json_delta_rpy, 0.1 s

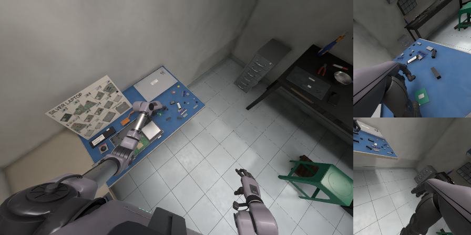R 230 -330 976, 0 0 -100, 100 0 0, 96, tips 15 -12 123, 26 105 124, 5 106 125, -16 106 122, -40 102 103. L 533 272 844, 1 -1 -100, -83 56 -1, 30, tips 16 -15 108, 24 -77 109, 5 -44 74, -11 -40 66, -27 -37 59. Base. Head 19 69. Camera 213 18 1709, 34 12 -93, 32 -95 0

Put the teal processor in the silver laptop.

{"left": {"position": {"x": -0.5, "y": -0.4, "z": -11.0}}}
